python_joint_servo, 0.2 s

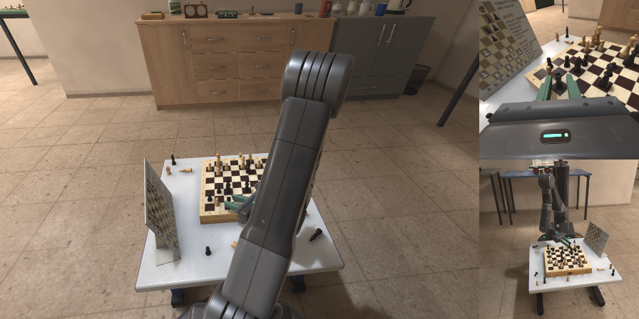R joints 27 46 113 94 67 22, 458 31 478, 59 73 -35, 78 -63 0, 28. Torso joints 20. Base. Camera -83 0 1075, 79 1 -61, 1 -100 0
arm.servo_j([0.471, 0.808, 1.973, 1.640, 1.164, 0.382])
arm.gripper.move(0.028)
torso.move(0.020)
base.move(0.000, 0.000, 0.000)

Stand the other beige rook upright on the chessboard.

arm.servo_j([0.469, 0.717, 1.986, 1.608, 1.159, 0.467])
